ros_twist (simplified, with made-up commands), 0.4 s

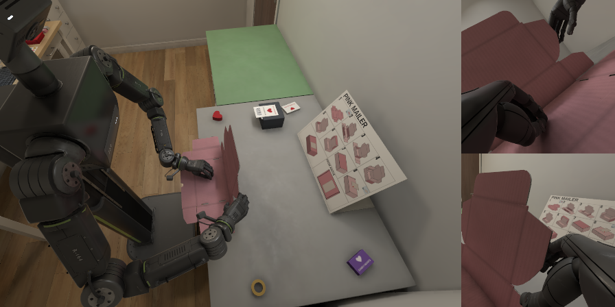R 475 -181 113, 0 66 -75, 88 36 32, 38, tips 12 14 104, 17 66 105, 3 65 105, -11 65 102, -23 66 92. L 385 -19 9, 54 -28 -79, -78 19 -60, 0, tips 13 -41 100, 17 -48 105, 3 -49 104, -11 -48 102, -23 -45 92. Base. Camera 443 -480 867, 6 56 -83, 99 -14 -3

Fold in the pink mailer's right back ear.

right_twist: {linear: {x: 0.032, y: -0.073, z: -0.047}, angular: {x: -0.35, y: -0.43, z: 0.32}}
right_gripper: {position: 0.039}
right_thumb: {thumb_x: 0.001, thumb_y: 0.003, thumb_z: 0.000}
right_index: {index_x: -0.001, index_y: -0.001, index_z: 0.000}
right_middle: {middle_x: 0.001, middle_y: 0.000, middle_z: 0.000}
right_ring: {ring_x: 0.000, ring_y: 0.000, ring_z: 0.001}
right_little: {little_x: 0.000, little_y: 0.008, little_z: -0.002}
left_twist: {linear: {x: 0.000, y: 0.000, z: 0.000}, angular: {x: 0.00, y: 0.00, z: 0.00}}
left_gripper: {position: 0.000}
left_thumb: {thumb_x: 0.000, thumb_y: 0.000, thumb_z: 0.000}
left_index: {index_x: 0.000, index_y: 0.000, index_z: 0.000}
left_middle: {middle_x: 0.000, middle_y: 0.000, middle_z: 0.000}
left_ring: {ring_x: 0.000, ring_y: 0.000, ring_z: 0.000}
left_little: {little_x: 0.000, little_y: 0.000, little_z: 0.000}
cmd_vel: {linear: {x: 0.000, y: 0.000}, angular: {z: 0.000}}
